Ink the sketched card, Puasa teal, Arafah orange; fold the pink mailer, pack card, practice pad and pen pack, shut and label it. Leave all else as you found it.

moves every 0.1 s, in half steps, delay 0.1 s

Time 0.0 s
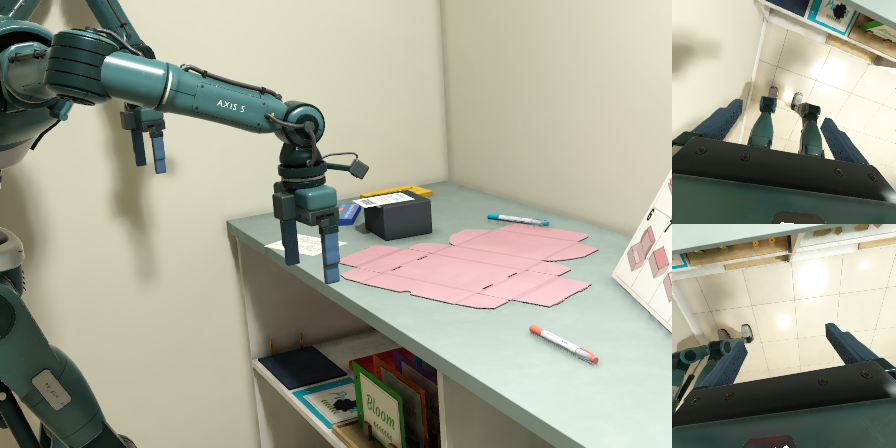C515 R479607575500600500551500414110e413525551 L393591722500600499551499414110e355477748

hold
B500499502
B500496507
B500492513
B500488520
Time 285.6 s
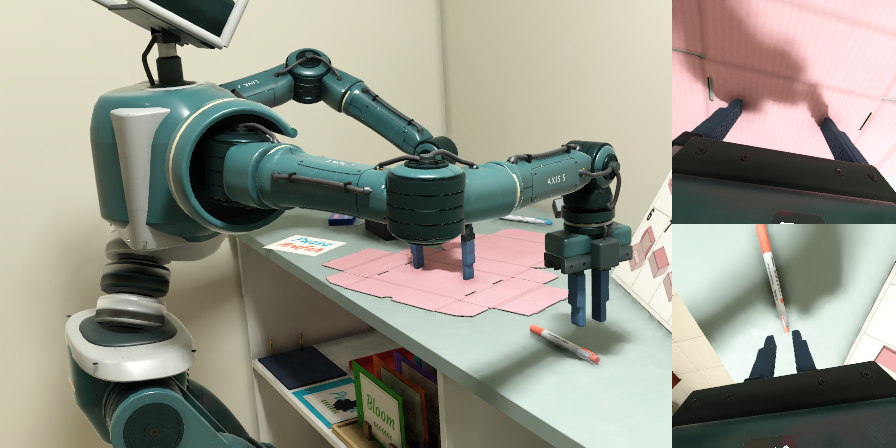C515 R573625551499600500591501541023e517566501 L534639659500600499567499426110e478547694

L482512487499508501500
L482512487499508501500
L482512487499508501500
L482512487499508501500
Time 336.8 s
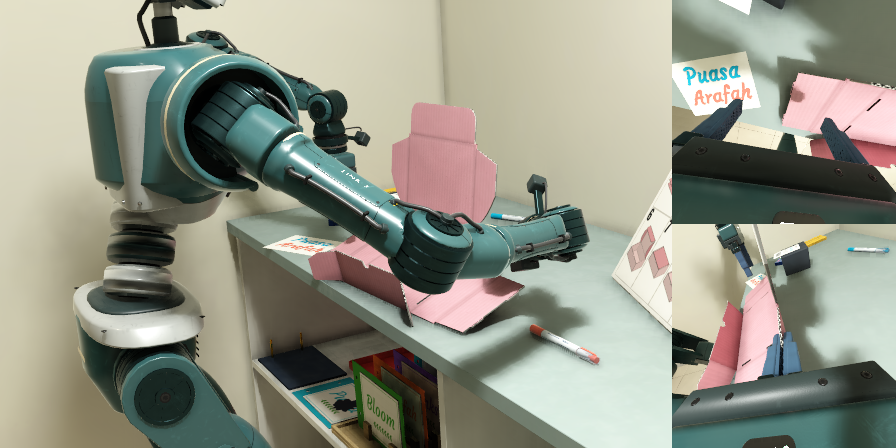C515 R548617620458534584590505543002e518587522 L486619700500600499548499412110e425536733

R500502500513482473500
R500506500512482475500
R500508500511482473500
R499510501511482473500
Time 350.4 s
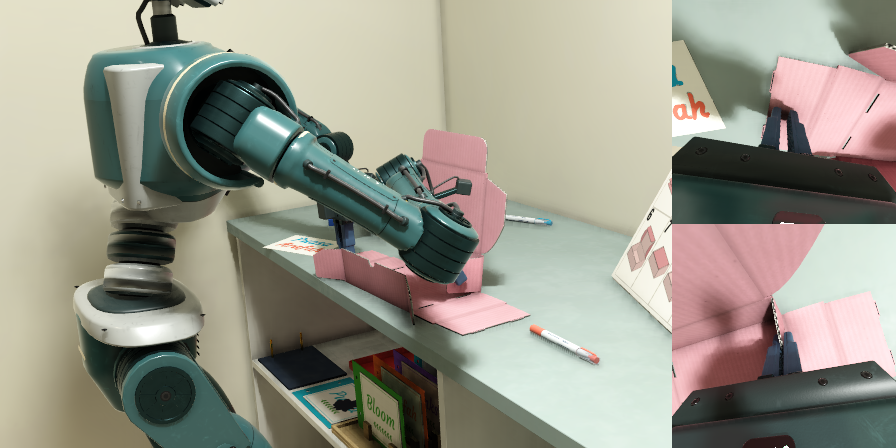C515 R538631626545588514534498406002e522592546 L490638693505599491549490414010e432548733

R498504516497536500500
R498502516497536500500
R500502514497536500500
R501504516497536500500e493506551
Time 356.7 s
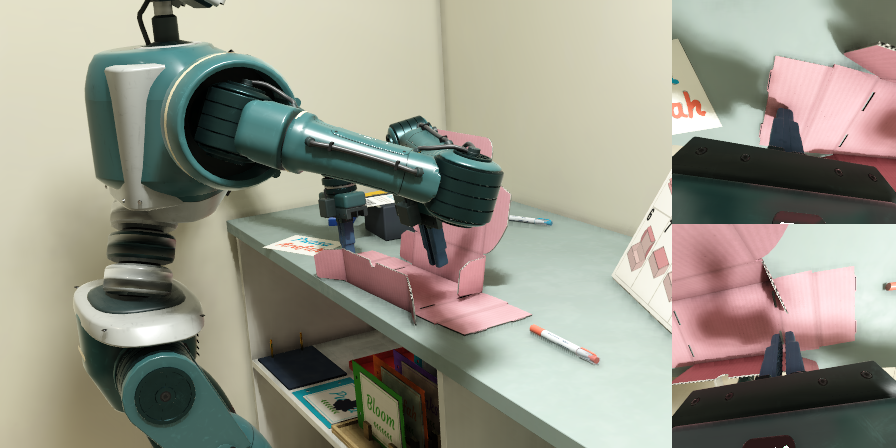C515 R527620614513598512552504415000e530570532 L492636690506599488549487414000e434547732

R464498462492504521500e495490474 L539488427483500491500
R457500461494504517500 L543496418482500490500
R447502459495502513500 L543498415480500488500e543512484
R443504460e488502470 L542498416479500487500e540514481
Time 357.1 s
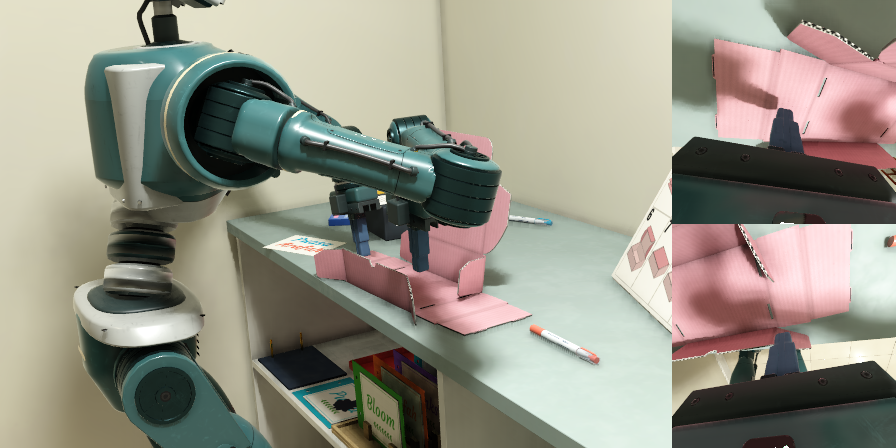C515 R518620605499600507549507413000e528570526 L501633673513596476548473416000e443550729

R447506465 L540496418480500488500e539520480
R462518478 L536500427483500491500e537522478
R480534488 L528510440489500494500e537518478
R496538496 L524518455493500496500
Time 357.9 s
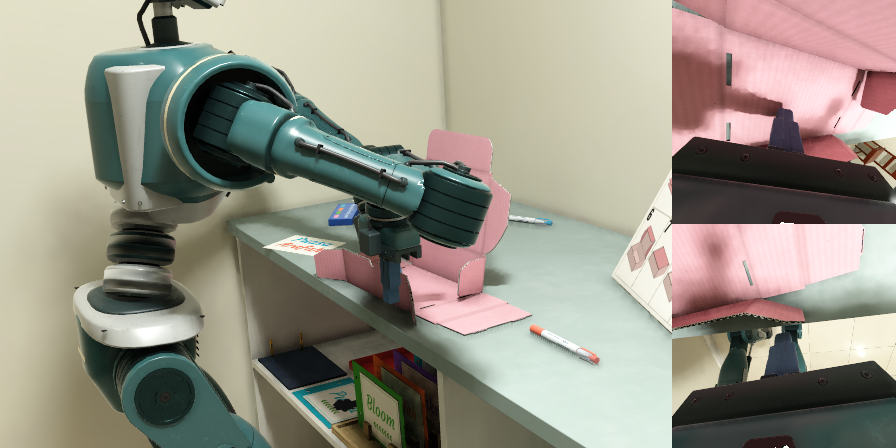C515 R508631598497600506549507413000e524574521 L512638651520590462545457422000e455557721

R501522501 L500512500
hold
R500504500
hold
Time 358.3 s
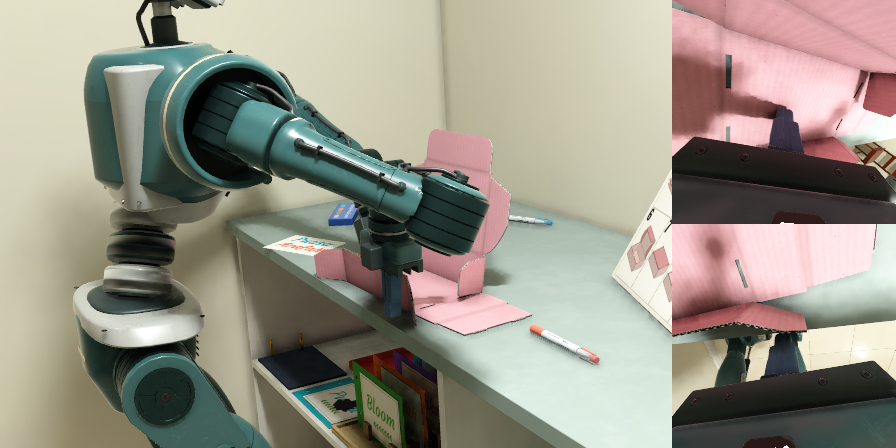C515 R508635598498600506549507413000e524576521 L512638651521590462545456422000e455557721

hold
L500512500
hold
R503498500
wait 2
R501500501
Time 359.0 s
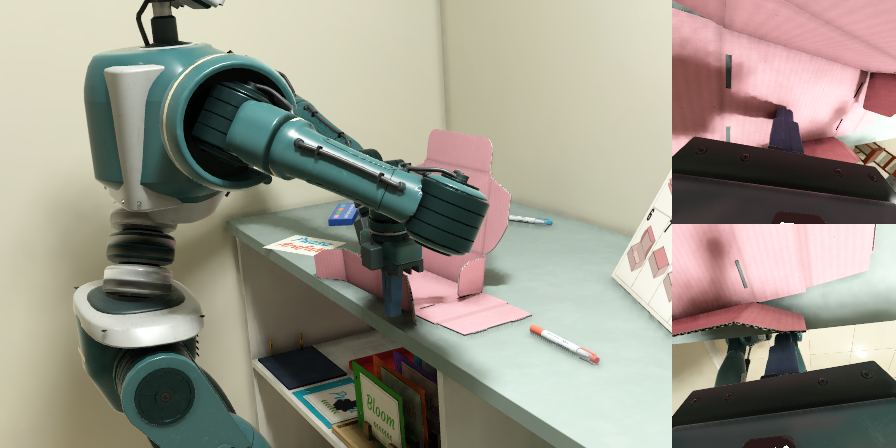C515 R509634598498600506549507413000e524575521 L512638651521590462545456422000e455557721

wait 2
R510502499
R518504499
R527504499
R534504501
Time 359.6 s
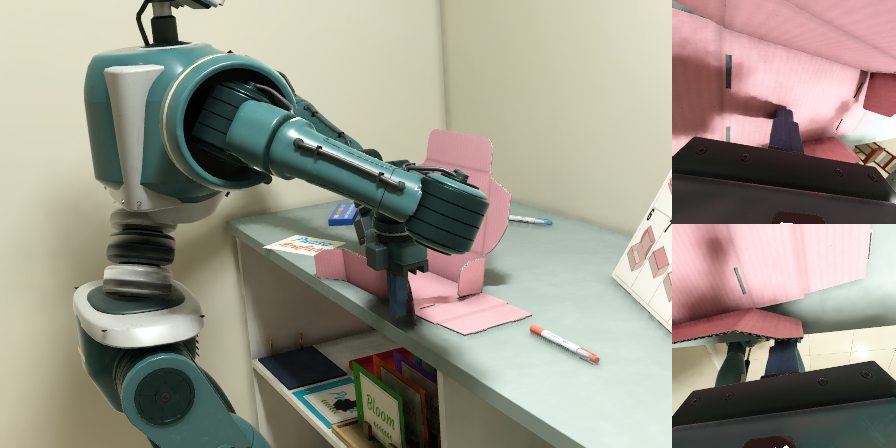C515 R512635598497600506549507413000e524575520 L512638651521590462545456422000e455557721

R538504502
R538502505
R537500509
R536502515
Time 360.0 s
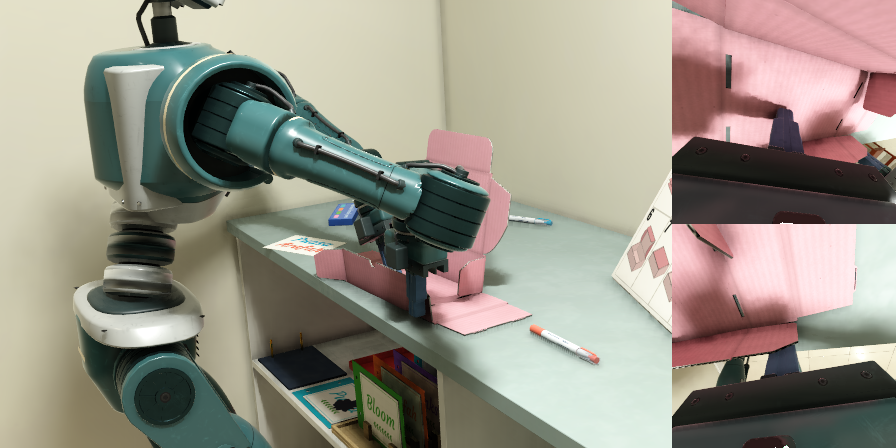C515 R520635599497600506549507413000e524574521 L512638651521590462545457422000e455557721

R535500519
R531500523
R526500528
R519500532
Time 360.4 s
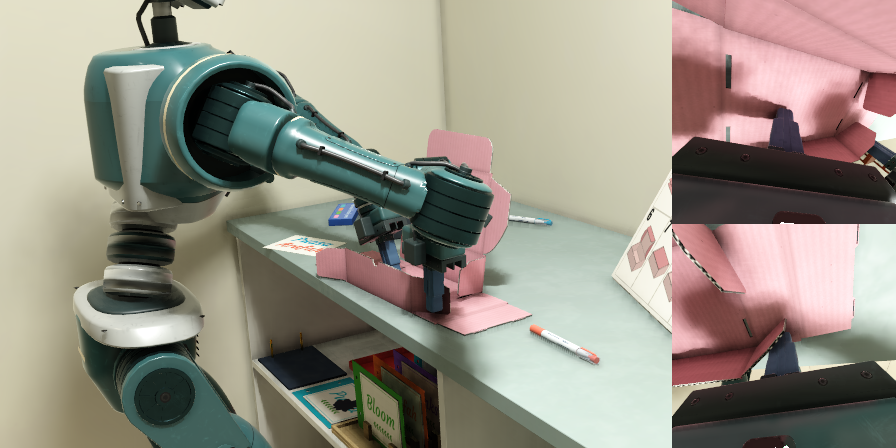C515 R526635604497600506549507413000e526574526 L513638651521590462545456422000e455557721

R515500536
R509502538501500501500e512500536
R503502538503500503500
R498500538503500503500
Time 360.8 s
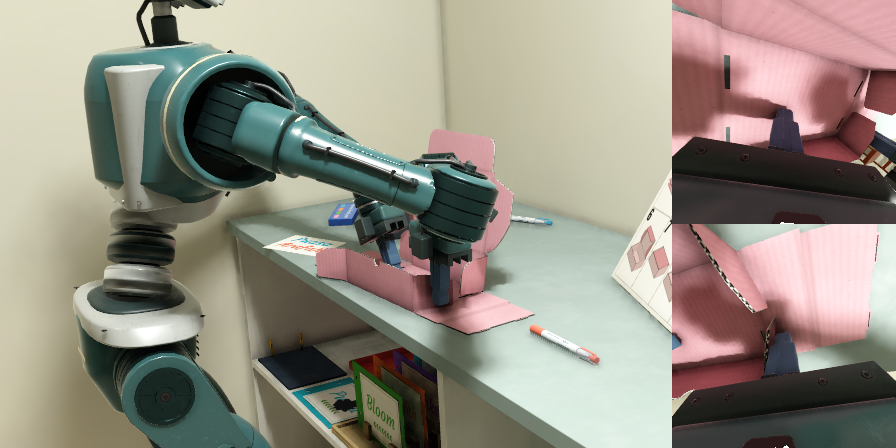C515 R528635612496600507549508413000e529575533 L513638651521590462545456422000e455557721

R492500538507500504500
R486500538510500504500
R479500533511500506500
R474500530511500506500
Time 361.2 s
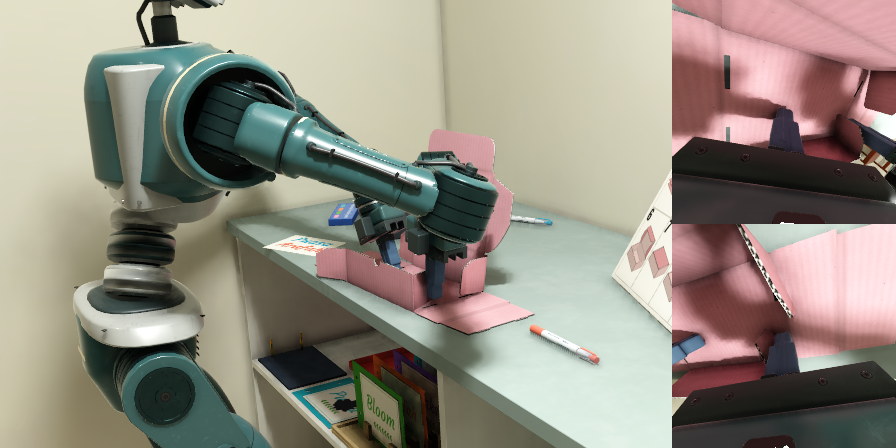C515 R526635620493599513549515414000e529577537 L513638651521590462545456422000e455557721

R470502523511500506500
R467502518508500506500
R471500511507500504500
R479500507506500503500
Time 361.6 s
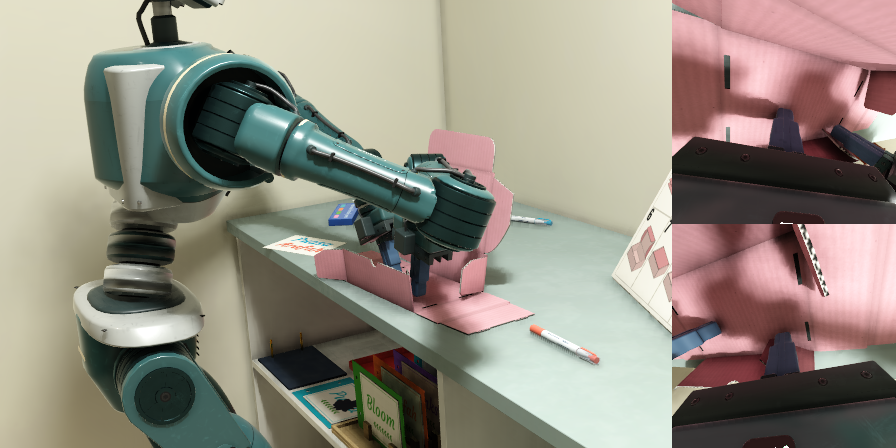C515 R519635624489597520548523415000e528580538 L513638651521590462545456422000e455557721

R489502503
hold
hold
hold
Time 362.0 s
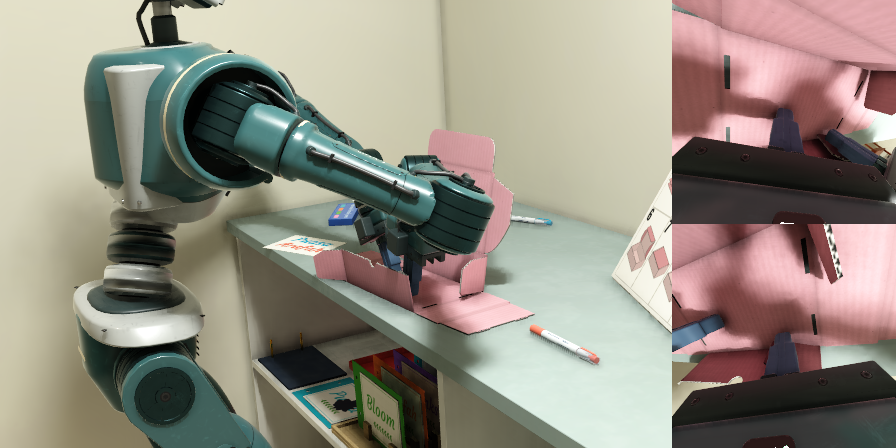C515 R517635624489597521548524415000e528580537 L513638651521590462545456422000e455557721

hold
R511500497499500499500
R523500492496500498500
R534500484492500497500 L497512500
R540500478489500494500
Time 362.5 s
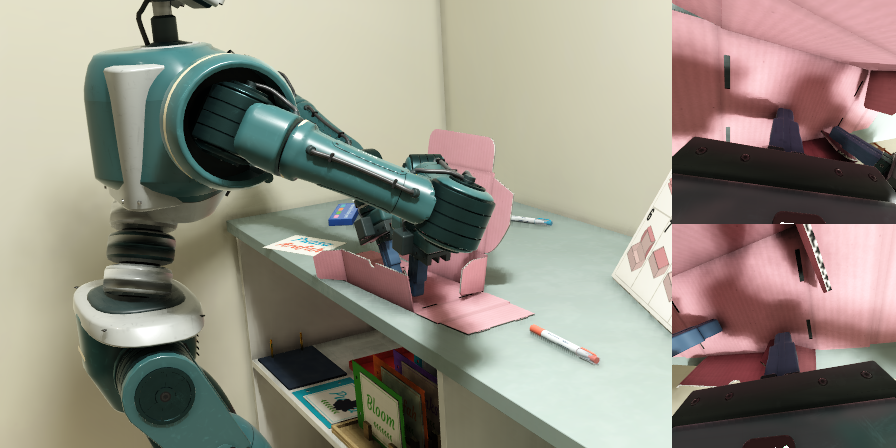C515 R522635623490598518548521415000e528579537 L513638651521590462545456422000e455557721

R539500468487500493500
R534500460487500493500
R531500454486500491500
R531500448485500493500e503478480
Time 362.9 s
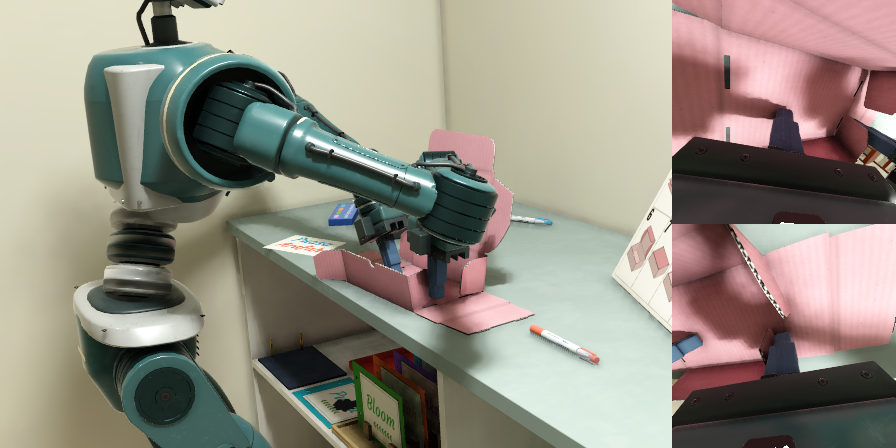C515 R529635614496600508549509413000e529576534 L513638651521590462545456422000e455557721

R537500446486500494500
R542500443489500494500
R547502442493500496500
R552502442
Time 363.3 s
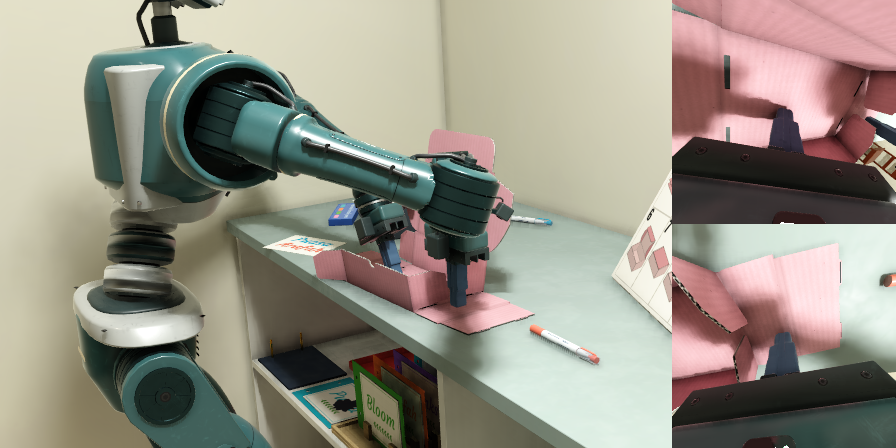C515 R538635602500600500549500413000e528572527 L513638651521590462545456422000e455557721

R554502440
R550502442
R545506446
R538512456
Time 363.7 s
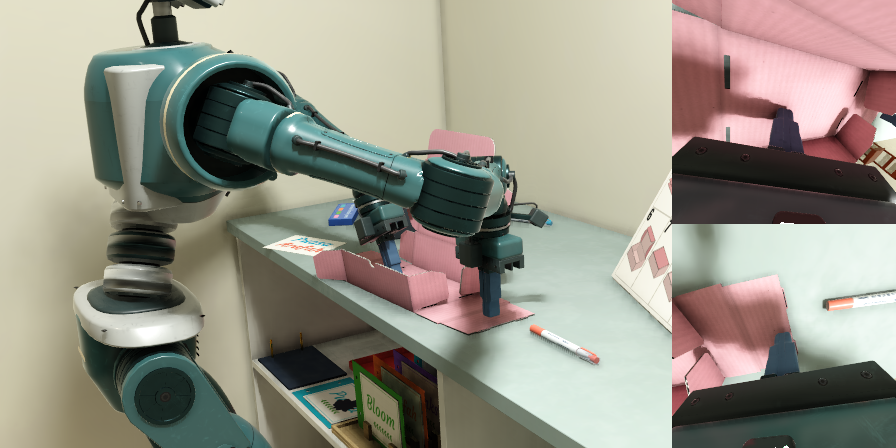C515 R549635589500600500549500413000e525569518 L513638651521590462545456422000e455557721

R520514475
R506512492
R500508500
hold
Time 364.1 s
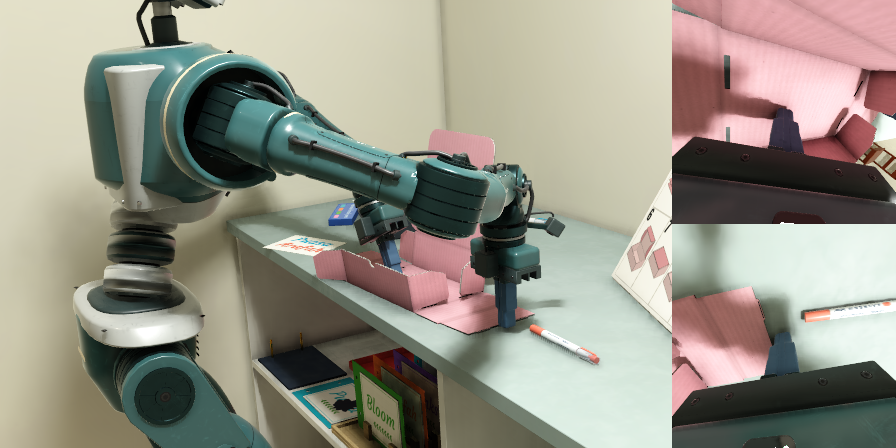C515 R551638586500600500549500413000e524569516 L513638651521590462545456422000e455557721

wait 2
R501502501
R501504504
R501506504 L499514499
R503506506 L499516499
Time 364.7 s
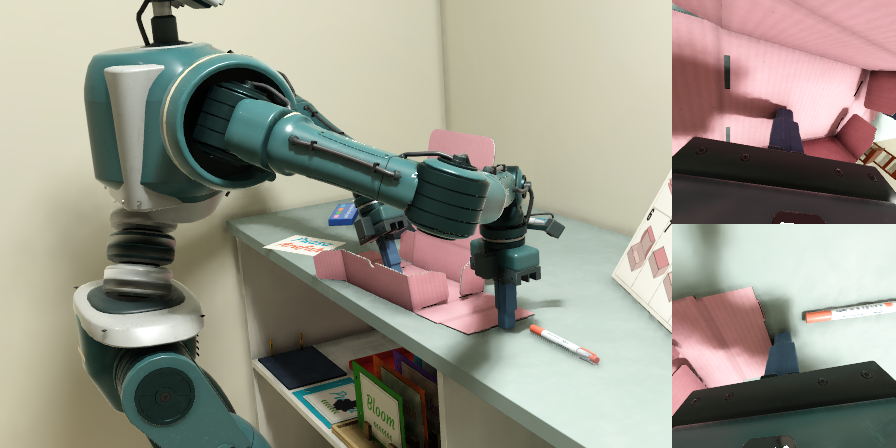C515 R551638586500600500549500413000e524570517 L513638651521590462545456422000e455557721

R501506507
R501506507 L500516500
R500504506 L500518500
R498504507
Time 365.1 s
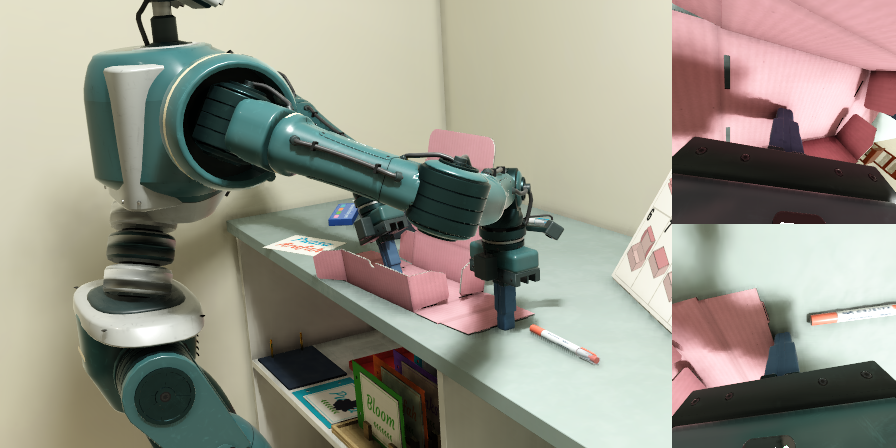C515 R551639587500600500549500413000e524570518 L513638651521590462545456422000e455557721

R497504508 L499518499
R497504508 L499520499
R497504508
R498504507
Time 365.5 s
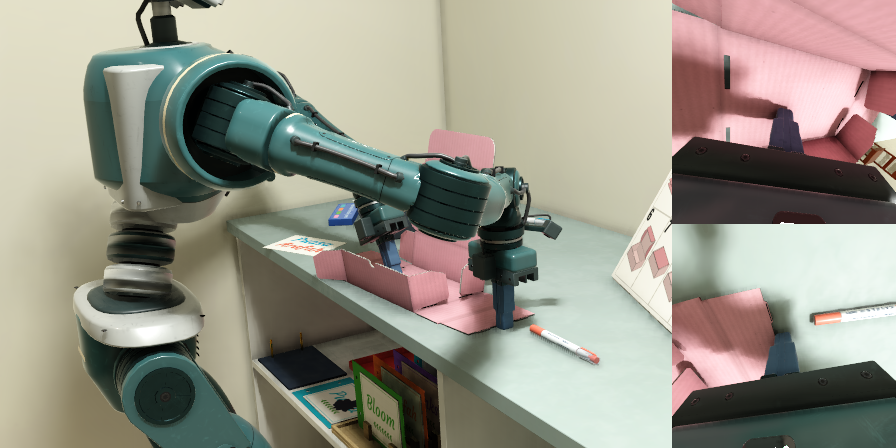C515 R551639588501600500549499413000e525571519 L513638651521590462544456422000e455557721

R498504507
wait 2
R498500507
R498496507
R497490508
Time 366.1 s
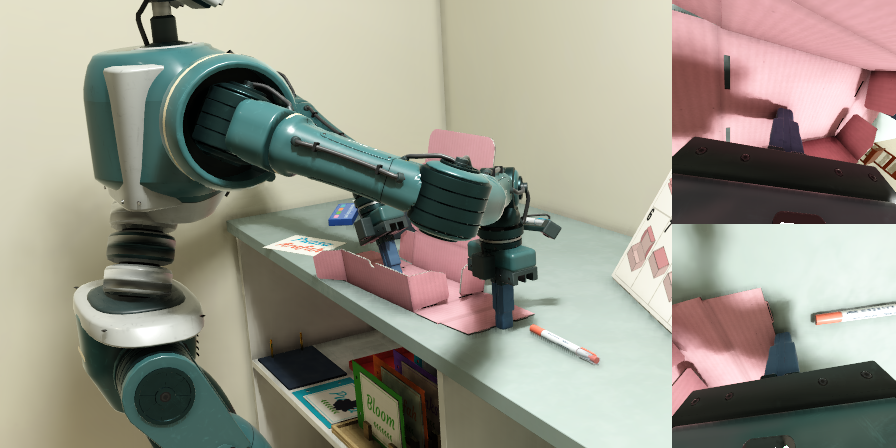C515 R551639588501600499549499413000e525571519 L513638651521590462545456422000e455557721

R497486508e503488500
R498486510
R498486510
R498486510
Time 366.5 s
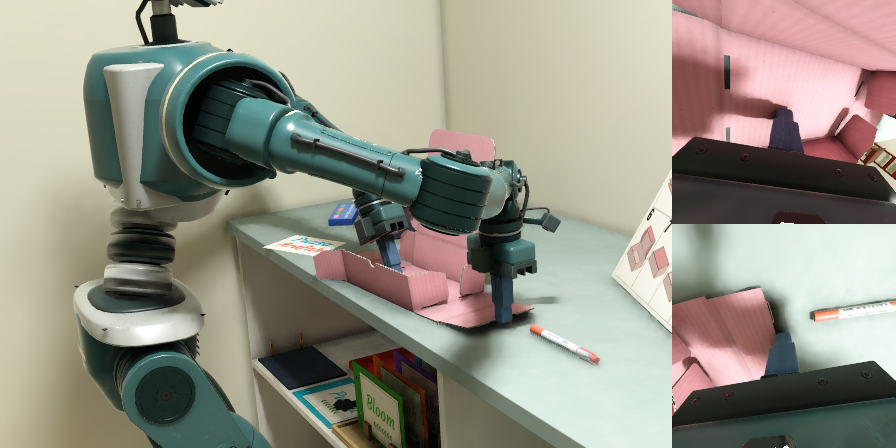C515 R551636589501600499549499413000e525569519 L513638651521590462544456422000e455557721

R498486510
R497486511
R497486511
R495488513
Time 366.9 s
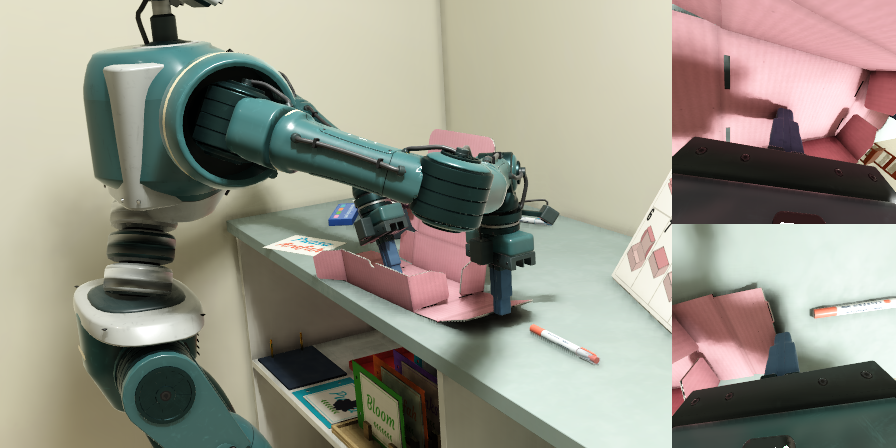C515 R550633589501600499549499413000e526568519 L513638651521590462545456422000e455557721

R495488513
R494488514
R494488514
R494492514
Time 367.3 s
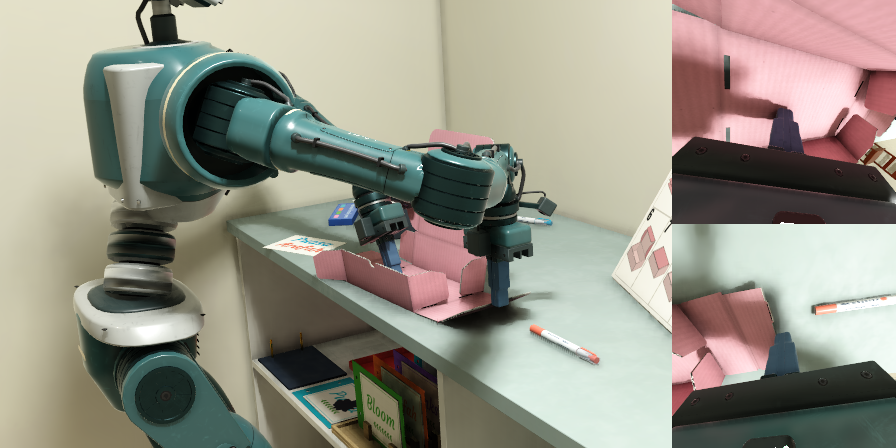C515 R549630591501600499549499413000e526567520 L513638651521590462545456422000e455557721

R494496511
hold
hold
R498502507
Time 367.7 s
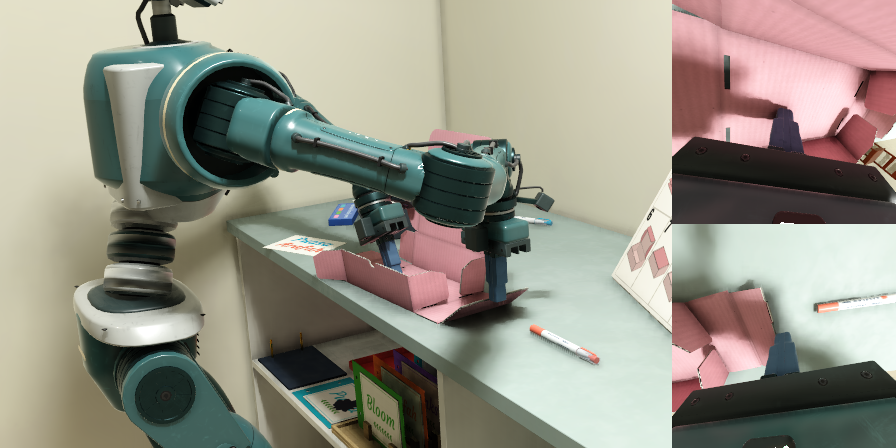C515 R549629591501600499549499413000e526567520 L513638651521590462544456422000e455557721

hold
hold
R498502507507500504500
R498502507511498506500
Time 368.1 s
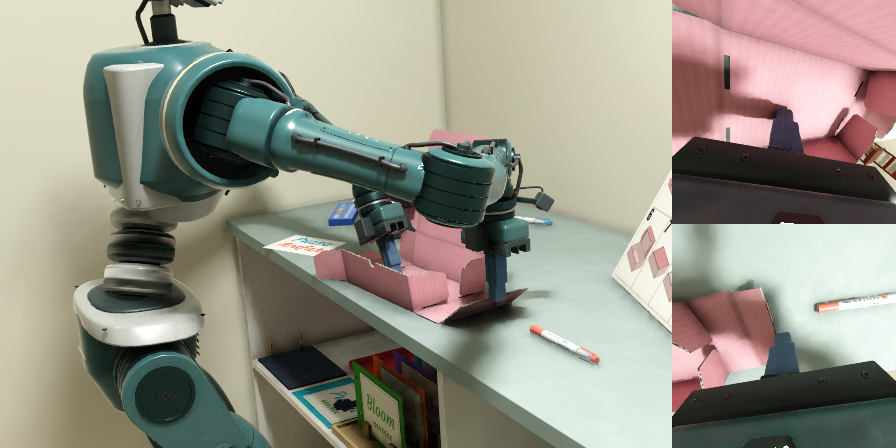C515 R549629592500600501549501413000e526567520 L513638651521590462544456422000e455557721

R498502507517498509500
R497502508521500513500
R497502508524500513500
R496502510524500513500
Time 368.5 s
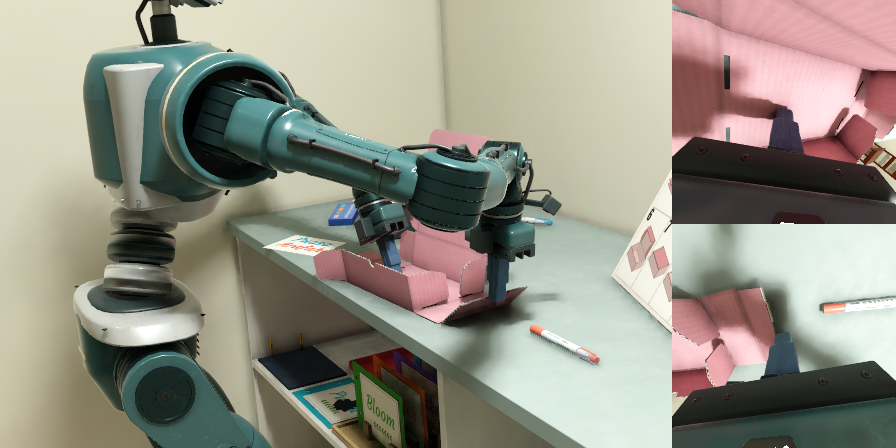C515 R549629592492599514549516414000e524567515 L513638651521590462544456422000e455557721

R496502510522500512500
R496504510522500512500
R496506510522500515500
R496506510522500515500
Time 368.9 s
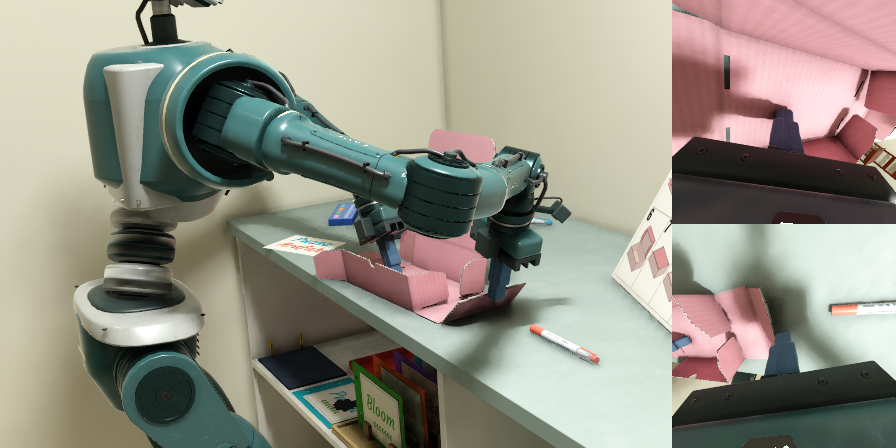C515 R548629593484594529547534418000e521568511 L513638651521590462544456422000e455557721

R496504510522500512500
R497502508522500512500
R496502507521500513500
R496502507521500513500
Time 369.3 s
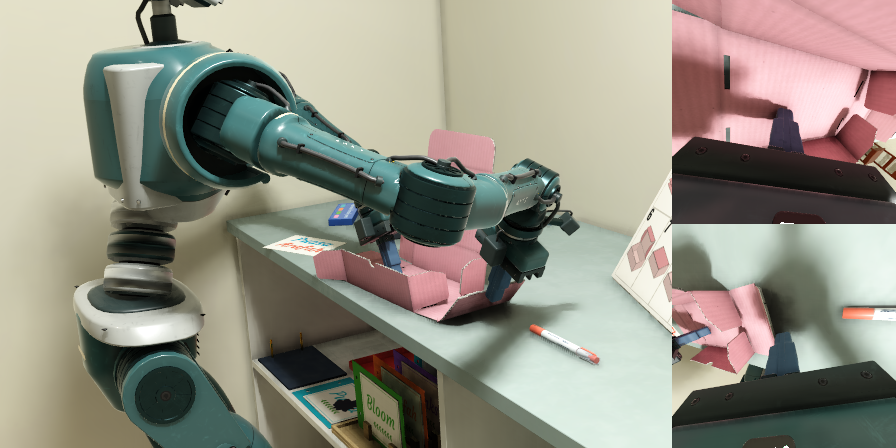C515 R547629594475586544543550425000e519569509 L513638651521590462544456422000e455557721

R498504507522500512500
R500504506521500513500
R500502506518500510500
R500502506511500506500
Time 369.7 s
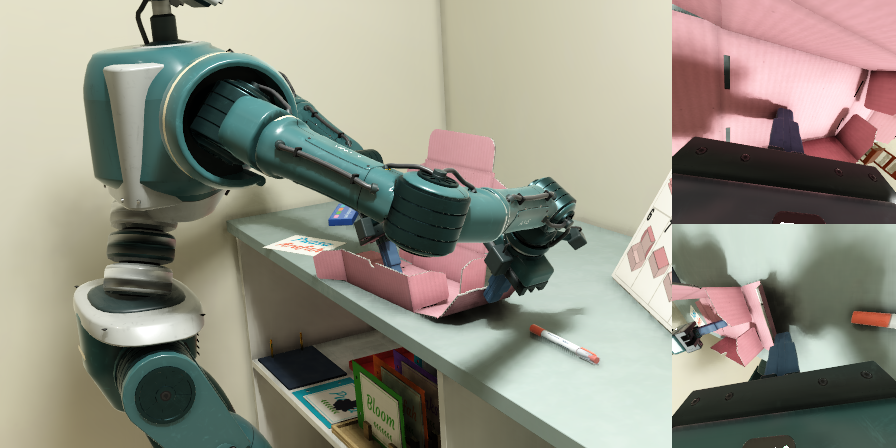C515 R547629595468576556538565434000e517572508 L513638651521590462544456422000e455557721

R500502503506500503500
hold
R501502501
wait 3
R501502501
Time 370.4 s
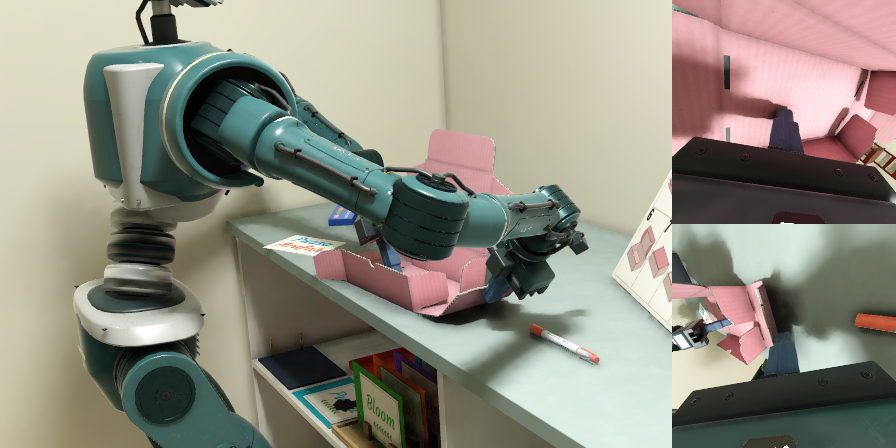C515 R547629596467574558538567436000e516572508 L513638651521590462544456422000e455557721

R501504501
hold
hold
hold
R500498503504500504500
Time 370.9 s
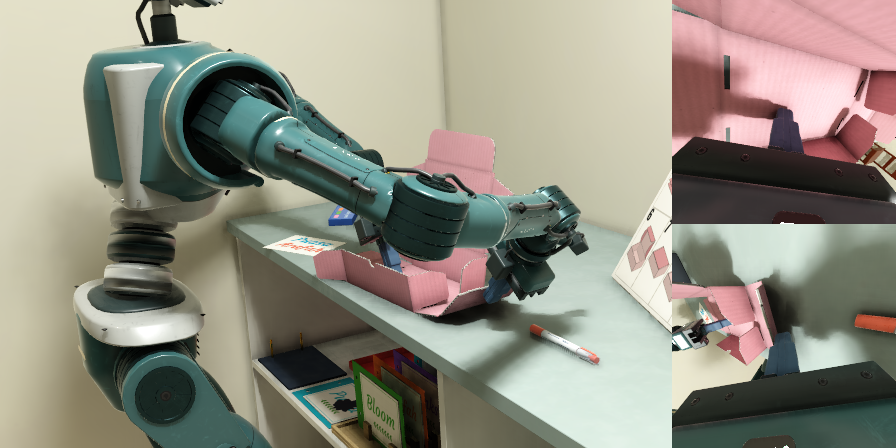C515 R547629596467574558538567436000e516572508 L513638651521590462544456422000e455557721

R500496503508500506500
R500494503507500504500
R498490504506500503500
R497488506e503490497
